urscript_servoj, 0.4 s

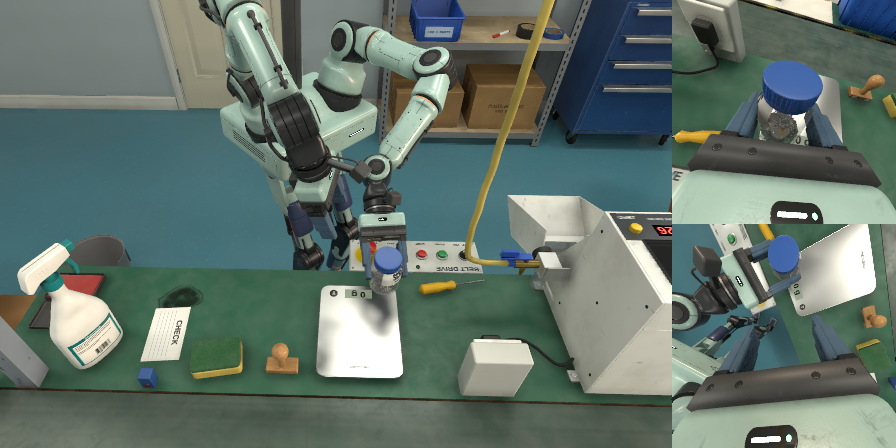R joints 6 21 -16 85 6 66 124, 429 -322 253, 7 28 -96, 54 -82 -20, 74. L joints -6 79 42 86 26 -39 97, 515 -254 106, 67 -55 -49, -64 -77 0, 63. Torso joints 340. Camera 865 -725 796, -53 50 -69, 69 73 0
servoj([0.1118, 0.3695, -0.2726, 1.4886, 0.0974, 1.1447, 2.1562]) # right
rq_move(53) # right
servoj([-0.1010, 1.3874, 0.7316, 1.5097, 0.4479, -0.6813, 1.6856]) # left
rq_move(84) # left
set_torso([0.340])

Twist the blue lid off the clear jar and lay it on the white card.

servoj([0.0240, 0.6629, -0.3159, 1.1980, -0.0252, 1.3275, 2.3456]) # right
rq_move(26) # right
servoj([-0.1978, 1.3508, 0.7249, 1.6034, 0.5404, -0.7153, 1.6766]) # left
rq_move(114) # left
